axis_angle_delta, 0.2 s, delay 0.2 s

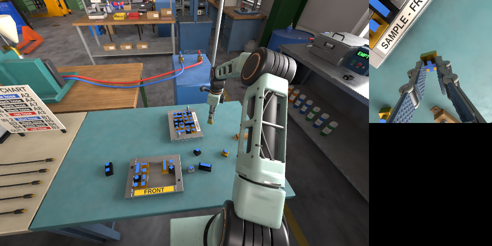R 629 -86 85, -1 0 -100, 88 -48 -1, 19. Base. Camera 0 128 701, 69 -6 -72, -8 -100 0

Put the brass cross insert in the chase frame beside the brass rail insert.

position: -6.4 5.0 1.6; rotation: -0.01 -0.04 1.00 5.7; gripper: 0.9
base: 0.0 0.0 0.0
